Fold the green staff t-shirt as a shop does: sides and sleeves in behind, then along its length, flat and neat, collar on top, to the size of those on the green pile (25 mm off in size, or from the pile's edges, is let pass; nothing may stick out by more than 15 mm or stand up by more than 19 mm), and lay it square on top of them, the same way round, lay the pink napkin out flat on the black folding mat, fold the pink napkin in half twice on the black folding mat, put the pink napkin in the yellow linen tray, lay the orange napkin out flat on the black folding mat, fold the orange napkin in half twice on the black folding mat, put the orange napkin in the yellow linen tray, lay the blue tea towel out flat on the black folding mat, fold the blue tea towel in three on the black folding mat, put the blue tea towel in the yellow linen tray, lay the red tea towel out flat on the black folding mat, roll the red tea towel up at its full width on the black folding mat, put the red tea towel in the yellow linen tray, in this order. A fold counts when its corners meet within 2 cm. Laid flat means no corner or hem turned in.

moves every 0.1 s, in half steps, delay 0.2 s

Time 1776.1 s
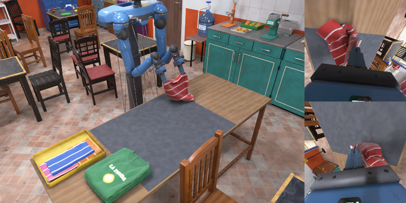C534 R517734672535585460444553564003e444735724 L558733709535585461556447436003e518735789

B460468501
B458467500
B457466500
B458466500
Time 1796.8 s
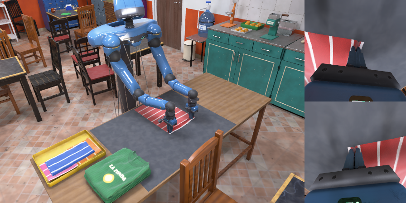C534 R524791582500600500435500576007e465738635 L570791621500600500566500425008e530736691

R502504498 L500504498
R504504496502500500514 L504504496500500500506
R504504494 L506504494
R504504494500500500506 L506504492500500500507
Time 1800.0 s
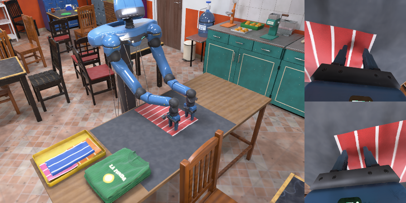C534 R531787588500600501435499576049e468737637 L565788618500600500566500425048e529735688

R498514500 L500514500
R498510500 L500508500
R498508502498500500500 L498510502
R498508500500500500497
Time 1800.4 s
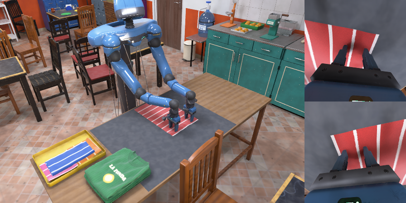C534 R531791589500600501435499576048e468737637 L565791617500600500566500425048e529735688

R498508500502500500490
R498508500500500500490
R498508500500500502490 L498508502500500500492
hold
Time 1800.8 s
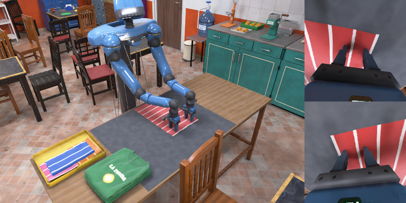C534 R531791589501600500435500576048e468738638 L565791617500600500566500425048e529735688

R500508500500500500503 L500510500
hold
hold
hold
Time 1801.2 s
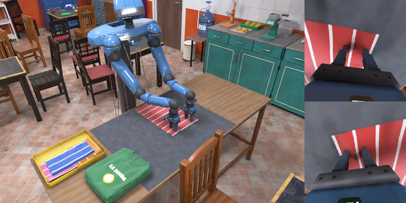C534 R531791589500600500435501576041e468738638 L565791617501600500566499425048e528735688

R500508500502500502493 L500508502502500500494
hold
R500508500500500500500
hold
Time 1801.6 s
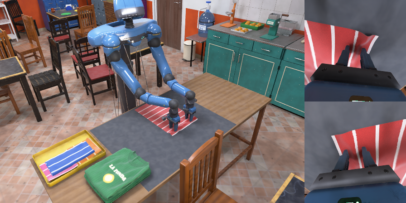C534 R531791589500600500435500576041e468738638 L565791617501600500566499425035e528735688

R498508500500500500493 L500508500500500500493
hold
hold
R500508500502500502500
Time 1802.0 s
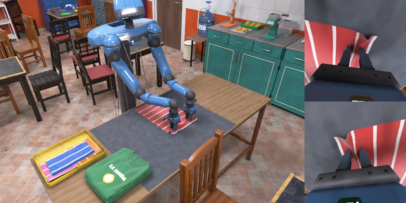C534 R531791589501600499435501576028e468738638 L565791617501600500566499425028e528735689

R500508500502500502495 L500508502502500502494
R500506500
hold
hold
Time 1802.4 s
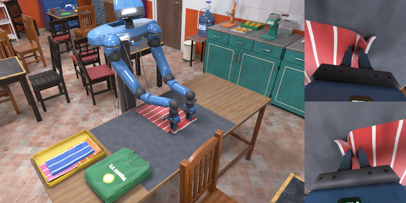C534 R531791589500600500435500576023e468738638 L565791617501600500566499425023e528735688

R498506500500500500493 L500508500500500500494
hold
hold
R500506500
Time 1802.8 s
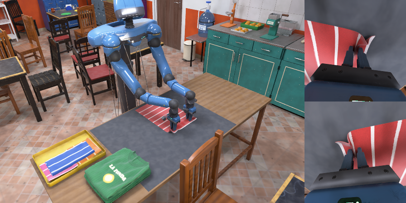C534 R531791589501600500435501576016e468738638 L565791617501600499566499425017e528735689

R500506500502500502494 L500508502502500500494
hold
hold
R498506500500500500500
R498506500500500500497 L498508502502500502496
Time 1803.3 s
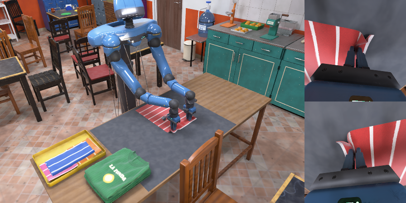C534 R531791589500600500435500576011e468737638 L565791617501600500566499425011e528735688

hold
L500506502500500500503
hold
R498506500500500502495 L498506502502500500495
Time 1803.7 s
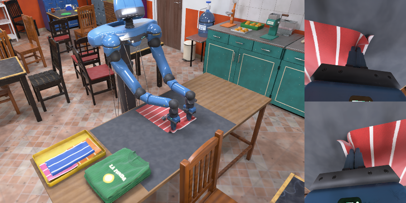C534 R531791589501600500435501576006e468738638 L565791617501600500566500425005e528735688

hold
L500506502
R500506500502500500500
hold
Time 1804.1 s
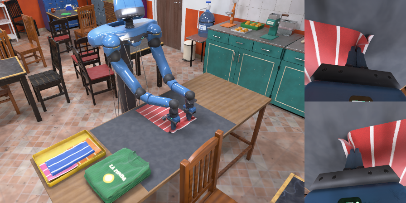C534 R531791589500600499435501576002e468738638 L565791617501600500566499425006e528735689

hold
hold
hold
R500504502
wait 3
R498476498494500496500 L500476500494500496500
R498448496488500490500 L500446500488500492500
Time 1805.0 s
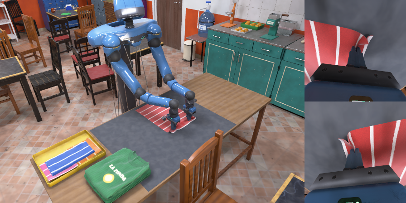C534 R531791589500600500435500576002e468738638 L565791617501600500566499425002e528735689

R502430496486500488500 L500428502486500488500
R502432498488500490500 L498432504488500488500
R500458498492500494500 L498458502
R500488498 L502486500498500498500
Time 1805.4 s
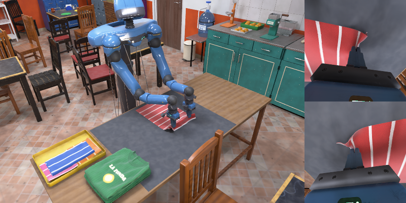C534 R532781588507600493435510575002e466741640 L565781617506600493565490425002e526739692

hold
hold
hold
hold
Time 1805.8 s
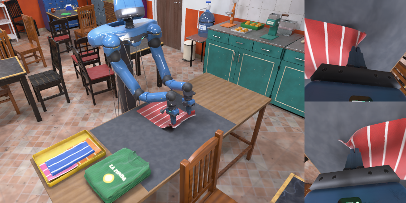C534 R532776588509599490435514575002e465741641 L565776617509599490565486425002e525740693

hold
hold
hold
hold
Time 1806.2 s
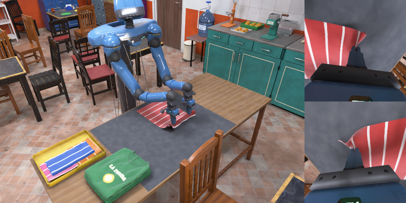C534 R532776588509599489435514575002e465741640 L565776618510599490565486425002e525740693

hold
R500492500e500492500 L498492500e500492500
R500476500e500478500 L498478500e500478500
R500460500e500464500 L500462500e500464500
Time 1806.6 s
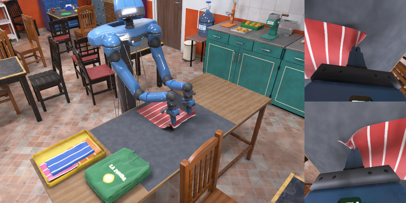C534 R532776588509599490435514575002e465741640 L565776617509599490565486425002e525740693

R500452502e500458500 L500450502e500458498
R500450502e500458498 L500448502e502456498
R500454500e500458500 L500454500e500458498
R500458500e500460500 L500460500e500458500
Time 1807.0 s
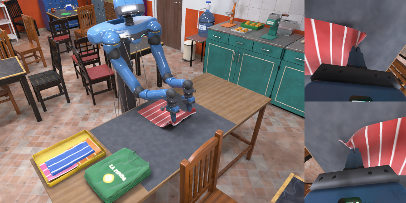C534 R532768588509599490435514575002e466734640 L565768617509599490565486425002e525733692

R498468500e498462502 L500468500e498462502
R498482500e496472502 L500482500e498472504
hold
R500500500
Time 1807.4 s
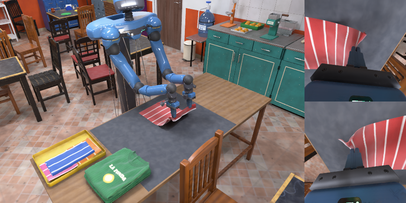C534 R532759588509599490435514575002e466725640 L565759617509599490565486425002e525724692

L500500500
hold
hold
R502492498492500494500 L502492498492500494500
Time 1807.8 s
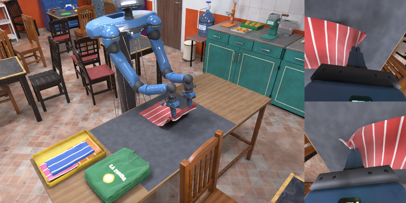C534 R532759588509599490435514575002e465724640 L565759617509599490565486425002e525723693

R504486496486500486500 L504486496486500488500
R504478496482500484500 L502478496484500484500
R504470494482500486500 L502466494482502484500
R508460492482500486500 L506460494482502484500
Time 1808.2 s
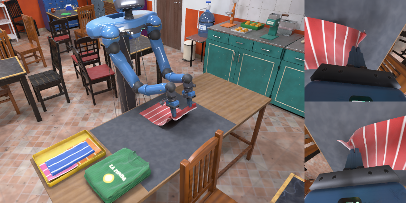C534 R532757587514598485436521574002e463726642 L565757617514598484564479426002e524725695

R510454492482500486500 L508454492482500486500
R510448490482500484500 L508450490482500486500
R510444490484500484500 L510446490484500484500
R510442490484500486500 L510442490484500484500
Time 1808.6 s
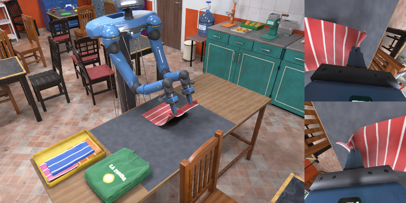C534 R534749586525593471440538570002e461729645 L566749615525593471560462430002e521728698

R510440490482500486500 L510438488482500486500
R508440488482500486500 L510440486482500486500
R508440488482500486500 L512440488484500486500
R510436486484500486500 L512436488484500486500
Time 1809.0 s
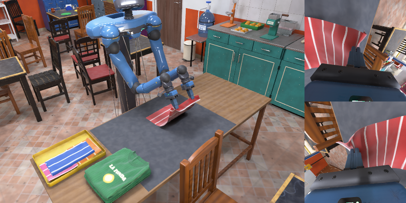C534 R536736583535585460445553564002e461730646 L569736613535585460555447436002e520729698

R510430486486500486500 L510430486484500486500
R512424486486500488500 L510424484486500488500
R514420486486500488500 L514420484486500488500
R516420486486500488500 L514422482486500488500
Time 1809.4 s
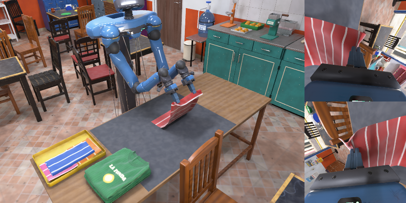C534 R538722581543575450451566557002e462728645 L571722610543575450549434443002e521728697

R516420484486500488500 L516424482486500488500
R518426482486500488500 L516428482486500488500
R520432478486500488500 L518434480486498488500
R522440472488500490500 L524440474488498490500
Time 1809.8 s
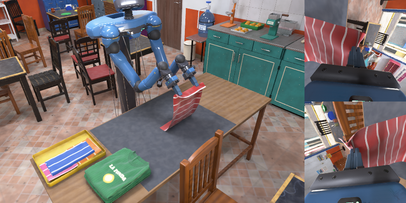C534 R542704577550565443457576550002e467724642 L574704606550565443542424450002e523723692

R525448468490500492500 L528446470490500492500
R524458470492500494500 L528458470492500494500
R520468476494500494500 L522470474494500494500
R510482486496500496500 L512482486
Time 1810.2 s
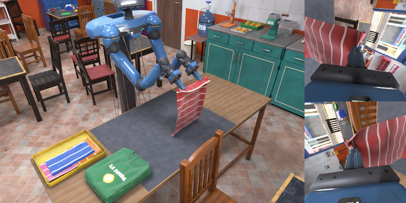C534 R546691571554556438463583543002e471718639 L579691601555556438537417458002e526717686

R502494496
hold
hold
hold
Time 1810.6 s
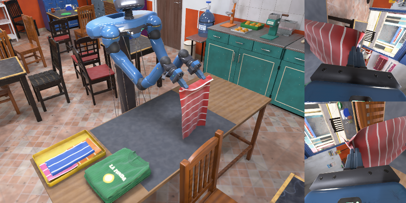C534 R549687568556553436465585540002e473715637 L583687597556553437535415460002e527714684

hold
hold
hold
hold
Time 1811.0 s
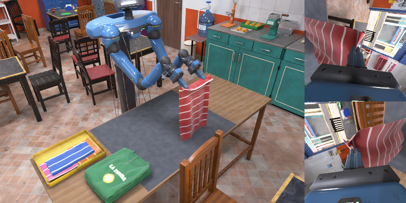C534 R549687568556553436465585540002e473715637 L583687597556553437535415460002e527714684

hold
hold
hold
hold
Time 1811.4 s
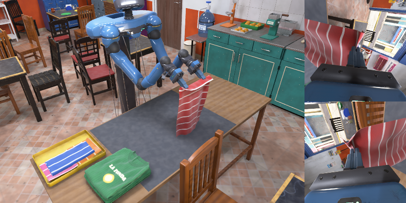C534 R549687568556553436465585540002e473715637 L582687597556553437535415460002e527714684

hold
hold
hold
hold
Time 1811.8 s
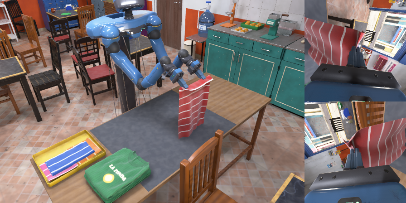C534 R549687568556553436465585540002e473715637 L583687597556553437535415460002e527714684

hold
hold
hold
hold
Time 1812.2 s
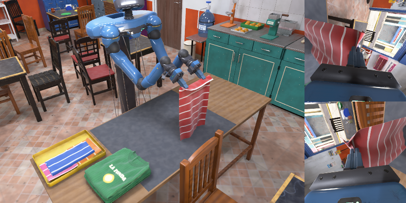C534 R549687568556553436465585540002e473715637 L582687597556553437535415460002e527714684

hold
hold
hold
hold
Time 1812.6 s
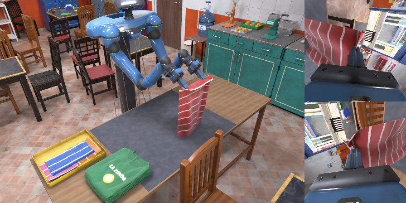C534 R549687568556553436465585540002e473715637 L583687597556553437535415460002e527714684

hold
hold
hold
hold
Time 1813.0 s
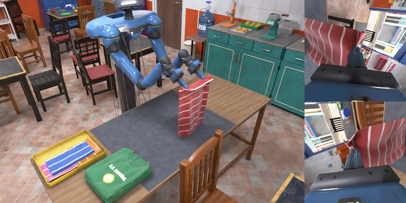C534 R549687568556553436465585540002e473715637 L583687597556553437535415460002e527714684

hold
hold
hold
hold
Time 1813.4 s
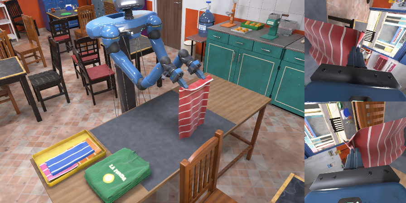C534 R549687568556553436465585540002e473715637 L582687597556553437535415460002e527714684

hold
hold
hold
hold
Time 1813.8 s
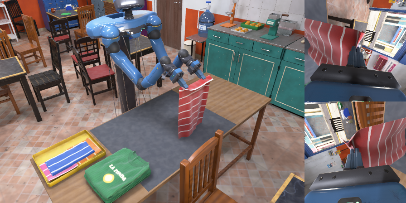C534 R549687568556553436465585540002e473715637 L583687597556553437535415460002e527714684

hold
hold
hold
hold
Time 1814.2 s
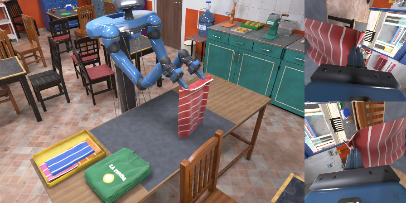C534 R549687568556553436465585540002e473715637 L583687597556553437535415460002e527714684

hold
hold
R490524510502500502500 L492524510502500502500
R482548518506500504500 L484548522504500504500
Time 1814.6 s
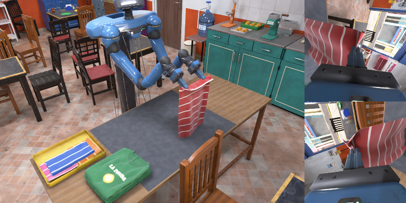C534 R549687568556553436465585540002e473715637 L583687597556553437535415460002e527714684

R478554524506500506500 L478554528506500506500
R476550528506500506500 L476550528508500506500
R473548532508500506500 L474546530508500506500
R471546532508500506500 L471546532506500506500
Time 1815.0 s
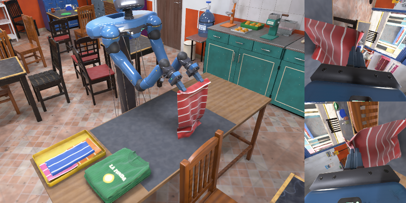C534 R546695571554557438463582543002e470720640 L580695601554557438537418457002e525719688

R469544534506500506500 L469546532506500506500
R467544535506500506500 L469544532508500506500
R467544535508500506500 L469542534508500506500
R469544534508500506500 L469542536508500506500
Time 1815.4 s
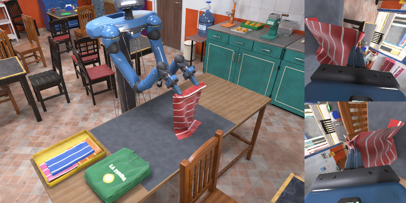C534 R540706578552562441459578547002e464727645 L573706607552562441541422453002e521726694

R469544534508500508500 L469544538508500506500
R469546534508500508500 L469546538508500506500
R469548534508500508500 L469546538508500508500
R469548534508500508500 L471544536508500508500
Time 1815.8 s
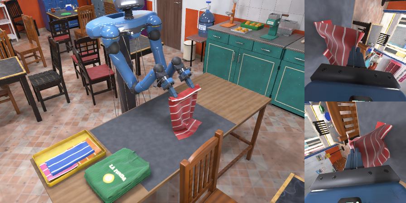C534 R533716586549568445456573551002e458733650 L567715615549568445544426449002e517731701

R467546535508500508500 L469544534510500508500
R467544535508500508500 L469542534510500508500
R467544533508502506500 L469542536508500506500
R469544534510502508500 L467542535508500506500
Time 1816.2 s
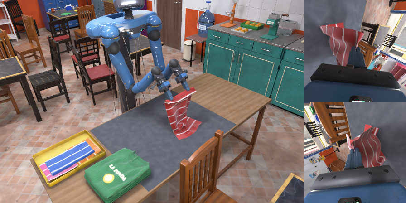C534 R526726594545574449451568555002e451737655 L560726623544574449548432444002e513736708

R467544537510500508500 L467544535510500508500
R465546539508500508500 L467546535510500508500
R465548539510500508500 L465548537510500508500
R463550541512500510500 L463550543512500510500
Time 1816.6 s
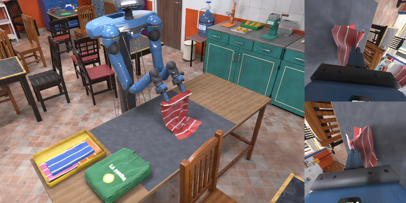C534 R519736602540579454448561560002e444741661 L553735631540579454551439440002e509740716

R459552545512500512500 L459556547512500512500
R455554547512500512500 L457558549512500512500
R457556547514500510500 L455556549514500510500
R461554547514500510500 L457554549514500510500
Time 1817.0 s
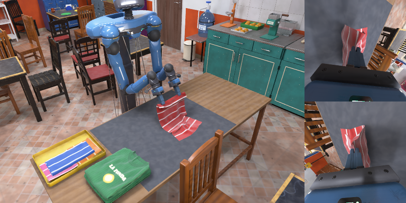C534 R511747611534585460444552565002e435744667 L545747640534585461556448435002e505744725

R465548543512500512500 L461548543512500512500
R471540538512500512500 L467542535512500512500
R478528528514500510500 L476532526514500510500
R484518520512500510500 L484522518512500510500
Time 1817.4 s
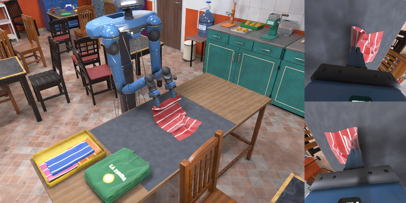C534 R503759622527591469440541569002e426746672 L535759651527591469559459431002e502746736

R492510510508500506500 L492510508508500506500
hold
hold
L500498500500500502500
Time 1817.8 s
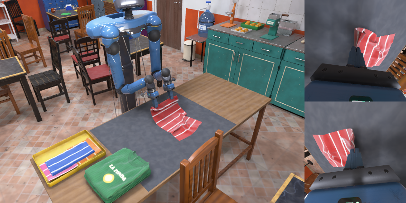C534 R499764626521595476438532572002e425746673 L532764655521595477562469428002e501746737

hold
hold
R500500500500500502500
hold
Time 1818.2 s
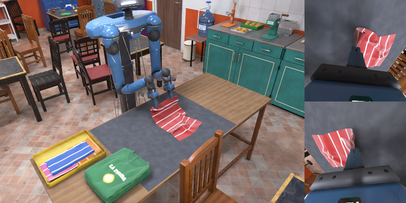C534 R499764626521595477438531572002e425746673 L532764655520595477562469428002e501746737

L500502500
hold
R500498500
hold
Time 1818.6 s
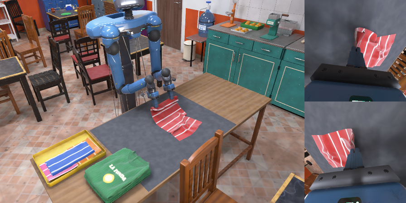C534 R499764626520595477438531572002e425746673 L532764655520595477562469428002e501746737

hold
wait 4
R500490500496500496500 L500490500496500496500
R500476500490500492500 L502476498490500492500
R502462500488500490500 L502462498488500490500
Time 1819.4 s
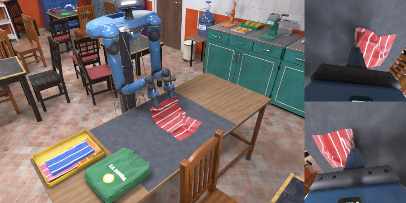C534 R499764626520595476438531572002e425746673 L532764655521595477562469428002e501746737

R502452498488500490500 L500450498488500490500
R502448496488500490500 L502448498488500490500
R502448496488500490500 L504448496488500490500
R504450494490500490500 L506450494490500490500
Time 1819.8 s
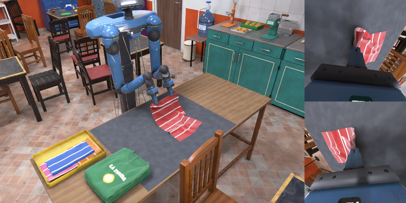C534 R499755626528591468441542569002e424747674 L532755655528591468559458431002e501746738

R506450492490500490500 L506450492490500490500
R508448490488500490500 L508450490488500490500
R508450490488500490500 L508454490488500490500
R508462490488500490500 L508462492488500490500
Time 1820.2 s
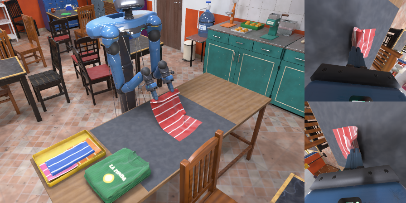C534 R500743624534585461444552565002e426746673 L533744653534585461556448435002e501746736

R506472492488500490500 L508472494490500490500
R504486496 L504486496494500494500
R500494500
R500498500 L500500500
